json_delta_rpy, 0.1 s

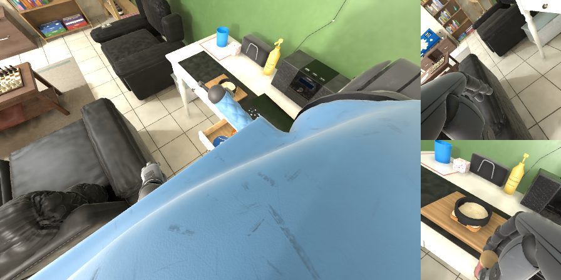R 451 -385 876, 28 3 -96, 13 -99 1, 21, tips 16 25 124, 25 64 125, 6 63 124, -14 43 56. L 292 51 862, 0 0 -100, -100 0 0, 96, tips 17 13 122, 29 -106 123, 6 -107 125, -18 -107 121. Camera 78 -38 1453, 35 -26 -90, -60 -80 0

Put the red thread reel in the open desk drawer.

{"right": {"position": {"x": -13.4, "y": 15.5, "z": -10.5}, "rotation": {"roll": 0.2, "pitch": -0.6, "yaw": -1.6}, "grip": 0.07}}
